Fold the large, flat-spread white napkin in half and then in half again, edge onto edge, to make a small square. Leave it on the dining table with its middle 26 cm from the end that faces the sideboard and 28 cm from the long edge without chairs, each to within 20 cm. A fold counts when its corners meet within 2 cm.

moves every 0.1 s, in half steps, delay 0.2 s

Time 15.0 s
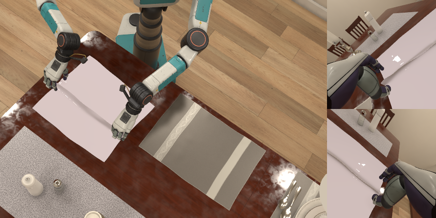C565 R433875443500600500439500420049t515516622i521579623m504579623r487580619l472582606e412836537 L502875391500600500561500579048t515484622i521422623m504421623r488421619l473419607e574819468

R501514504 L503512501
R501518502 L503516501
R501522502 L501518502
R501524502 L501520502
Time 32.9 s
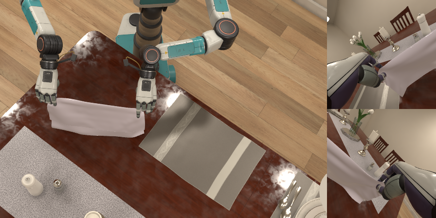C565 R437837404499597474495474404000t517544620i521560622m504551624r487551620l472560608e406806516 L520837400499597474505526596000t519448619i521418624m504452623r488438620l473437608e601799466

R501514536 L504514537
R503520529 L501522530
R502526521 L501526519
R500524504 L499522503
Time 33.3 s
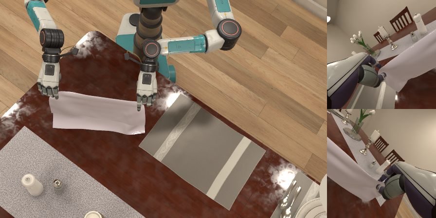C565 R437840413499597474495474404000t517544620i521560622m504551624r487551620l472560608e408822522 L521840409499597474505526596000t519448619i521418624m504452623r488438620l473437608e604800467

R498516490 L501518491
R498506490 L501510491
R501502497
hold
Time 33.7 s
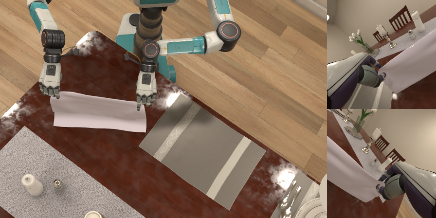C565 R437845414498597474495474404000t517544620i521560622m504551624r487551620l472560608e409826524 L521845410499597474505526596000t519448619i521418624m504452623r488438620l473437608e604803467

hold
hold
hold
hold
